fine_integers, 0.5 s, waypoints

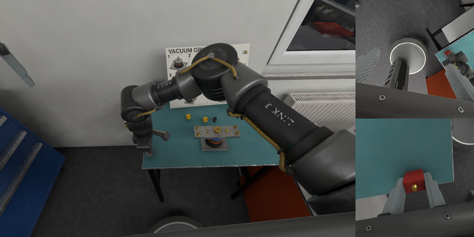R 449 89 29, 0 0 -100, -100 5 0, 31. L 391 340 420, 0 0 -100, 61 -79 0, 110. Base. Camera 126 -6 629, 63 -5 -78, -9 -100 0
44873,8870,2928,21628,-22766,-1,3070,39101,34026,42042,29717,10073,35,11000,0,0,0

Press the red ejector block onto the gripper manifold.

45450,5041,8081,21611,-22788,2,0,39104,34003,42047,29719,10073,36,11000,-10,0,-2
